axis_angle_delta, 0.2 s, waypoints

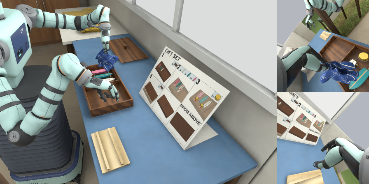R 509 -356 202, 28 -1 -96, 87 -41 26, 26, tips 12 13 105, 13 66 105, 5 37 62. L 497 47 204, -1 0 -100, -14 99 0, 0, tips 11 -27 106, 15 -38 104, 6 -38 53. Base. Camera 522 -921 677, 13 78 -62, 99 -15 2

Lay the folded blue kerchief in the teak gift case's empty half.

right position: 0.0 0.1 0.1; rotation: -0.93 0.37 -0.02 0.4; gripper: 2.6; thumb: 0.0 0.0 0.0; index: 0.0 0.0 0.0; middle: 0.0 0.0 0.0
left position: 0.0 0.1 0.0; rotation: -0.42 -0.11 -0.90 0.9; thumb: 0.4 -2.5 -0.9; index: 0.3 1.5 -0.8; middle: 0.0 0.0 0.0
base: 0.0 -0.1 -0.1
